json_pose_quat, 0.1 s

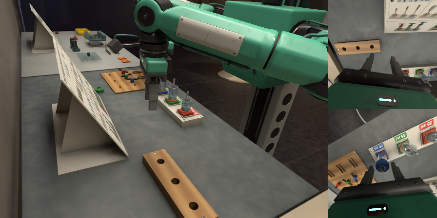R 426 -162 138, 0 0 -100, 24 97 0, 52. L 646 178 185, 0 0 -100, -26 -96 0, 49. Base. Camera 888 658 453, -45 -76 -48, -88 47 7
{"right": {"position": [0.426, -0.162, 0.138], "rotation": [0.002, -0.123, -0.992, -0.001], "gripper": 0.052}, "left": {"position": [0.646, 0.178, 0.185], "rotation": [0.000, -0.991, 0.133, 0.000], "gripper": 0.049}, "base": [0.000, 0.000, 0.000]}

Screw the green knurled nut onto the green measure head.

{"right": {"position": [0.427, -0.163, 0.178], "rotation": [0.001, -0.123, -0.992, -0.002]}, "left": {"rotation": [0.000, -0.991, 0.133, -0.001]}}
